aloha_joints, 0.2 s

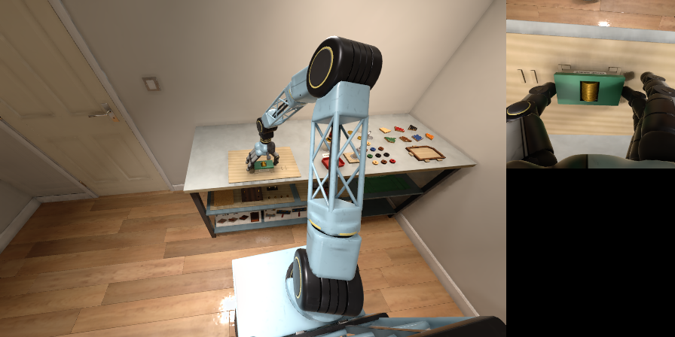R joints 16 38 20 107 -18 39 -72, 702 3 57, 0 2 -100, 6 100 2, 115, tips 0 -73 175, 30 95 176, 0 65 178, -30 95 176. Torso joints 505. Camera 18 189 804, 66 -12 -75, -18 -98 0
[0.272, 0.655, 0.349, 1.863, -0.308, 0.677, -1.259, 0.75, 0.000, -0.073, 0.175, 0.030, 0.095, 0.176, 0.000, 0.065, 0.178, -0.030, 0.095, 0.176, 0.505]

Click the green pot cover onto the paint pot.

[0.272, 0.656, 0.349, 1.863, -0.307, 0.676, -1.259, 0.76, 0.000, -0.076, 0.176, 0.030, 0.096, 0.176, 0.000, 0.067, 0.178, -0.030, 0.095, 0.175, 0.505]
